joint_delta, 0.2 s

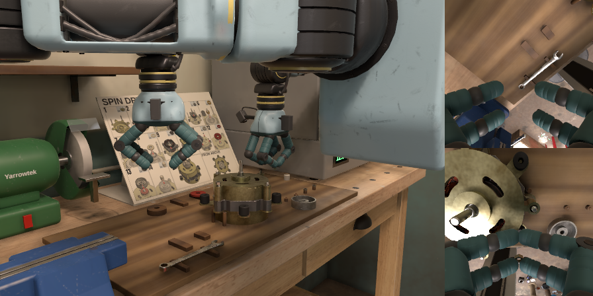R joints 95 46 -103 126 -93 81 -10, 366 -124 115, 0 0 -100, 0 -100 0, 0, tips 19 -6 109, 19 7 109, -19 8 109, -19 -8 109. L joints 91 56 -89 127 -89 91 -64, 376 169 162, 0 0 -100, -71 -70 0, 29, tips 18 23 109, 19 -23 109, -19 -23 109, -19 23 109. Torso joints 766. Base. Camera -135 573 318, 67 -72 -18, -74 -68 0

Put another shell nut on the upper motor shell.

R497414508481509494566501t500501500i500498499m500497498r500503498 L499500499500498498500501t500499500i500499500m500500500r500499500 T501 B500500500
